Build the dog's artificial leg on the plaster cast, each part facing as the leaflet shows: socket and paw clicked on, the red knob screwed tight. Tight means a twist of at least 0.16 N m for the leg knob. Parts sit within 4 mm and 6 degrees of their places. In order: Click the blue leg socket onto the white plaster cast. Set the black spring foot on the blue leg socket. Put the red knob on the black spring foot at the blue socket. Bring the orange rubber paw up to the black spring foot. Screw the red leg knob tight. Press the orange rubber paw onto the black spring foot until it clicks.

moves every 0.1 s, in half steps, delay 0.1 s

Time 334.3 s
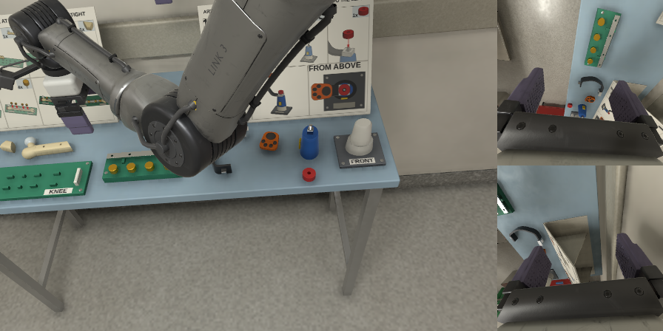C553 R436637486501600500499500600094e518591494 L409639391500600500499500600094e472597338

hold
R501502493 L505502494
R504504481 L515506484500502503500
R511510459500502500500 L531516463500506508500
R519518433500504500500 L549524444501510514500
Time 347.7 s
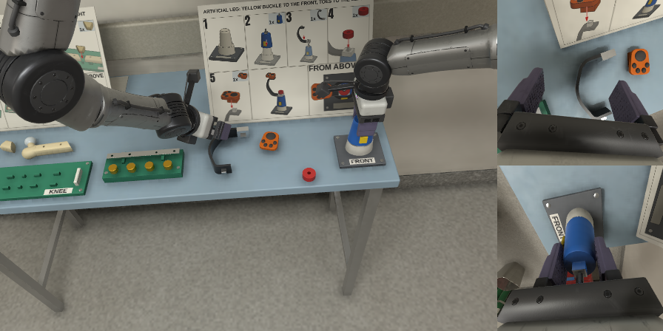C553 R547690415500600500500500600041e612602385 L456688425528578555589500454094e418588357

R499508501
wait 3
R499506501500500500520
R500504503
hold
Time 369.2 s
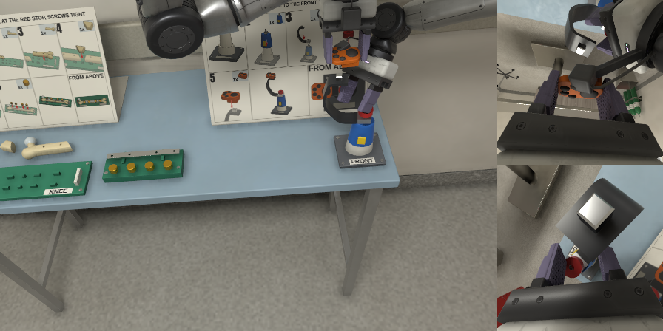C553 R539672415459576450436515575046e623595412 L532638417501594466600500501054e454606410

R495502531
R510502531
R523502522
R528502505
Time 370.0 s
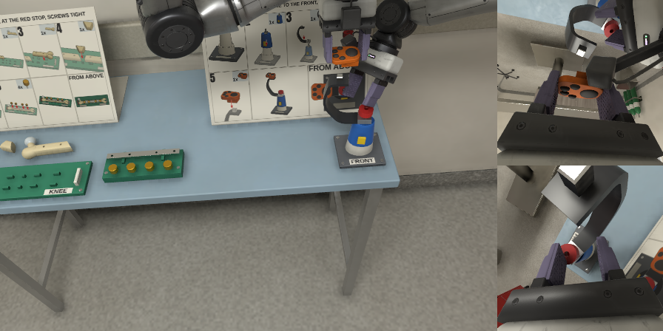C553 R543672418459576451436514576046e625593413 L532638417501594466600499501054e454606410

R474502475
R466502493
R466502510
R481502523
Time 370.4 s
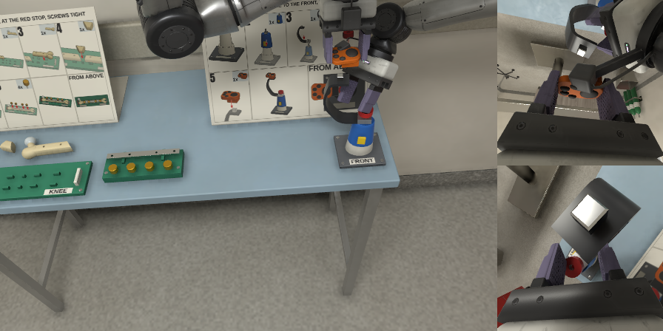C553 R539672414459576450436515575046e623595412 L532638417501594466600500500054e454606410

R495502531
R510502531
R523502522
R528502505
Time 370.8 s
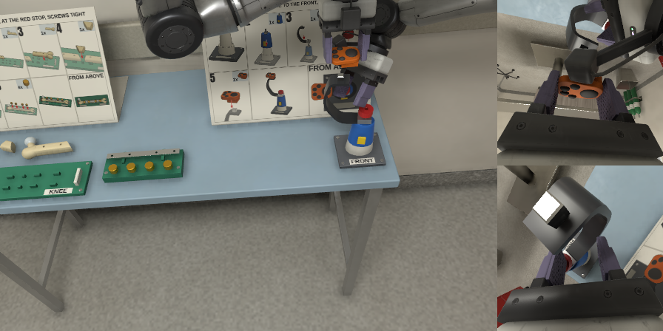C553 R539672420459576450436515575046e621595415 L532638417501594466600500501054e454606410

R529502489
R520504475
R506504467
R489504468
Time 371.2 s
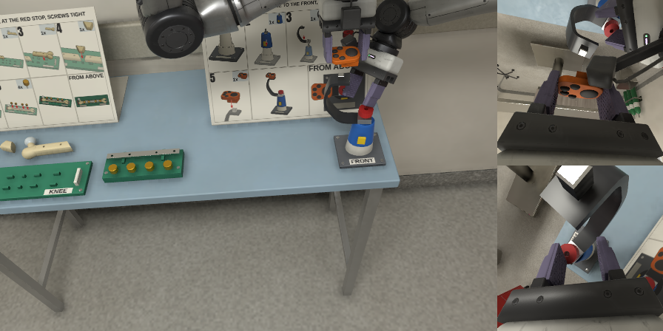C553 R543672418459576450436514576046e625594413 L532638417501594466600499501054e454606410

R474502475
R466502493
R466502510
R481502523
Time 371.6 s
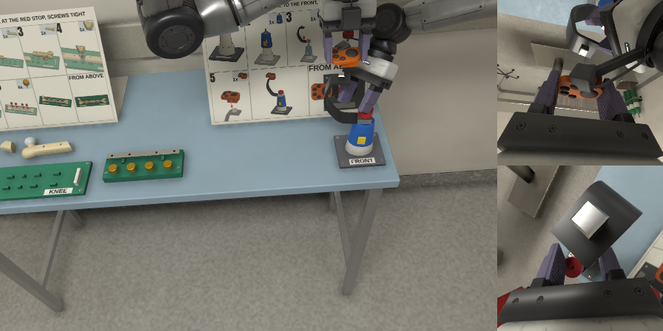C553 R539672414459576450436515575047e623595412 L532638417501594466600500500054e454606410

R495502531
R510502531
R523502522
R528502505
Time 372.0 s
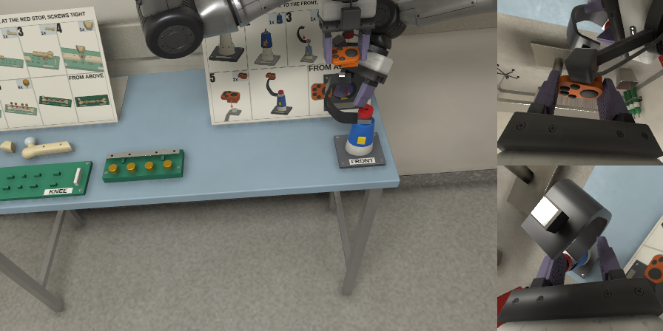C553 R539672420459576450436515575046e621595414 L532638417501594466600500501054e454606410

R528502488
R520502475
R506504467
R488504469
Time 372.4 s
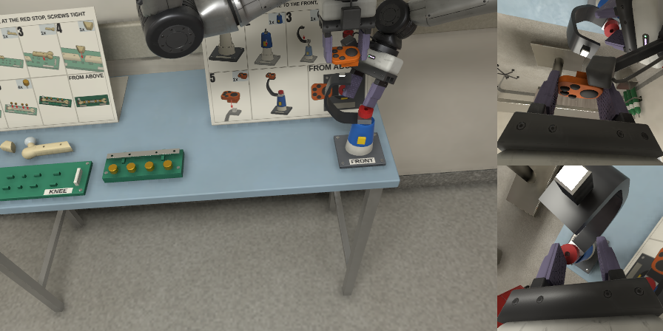C553 R543672417459576450436514576046e625594413 L532638417501594466600499501054e454606410

R474502478
R466502493
R468502508
R480502522
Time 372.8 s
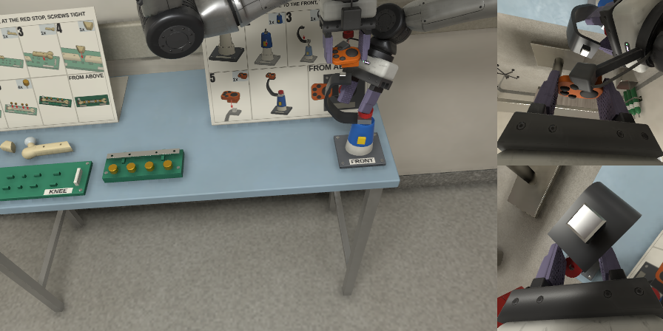C553 R539672414459576450436515575046e623595412 L532638417501594466600499500054e454606410

R497502527
R507502525
hold
R504502507
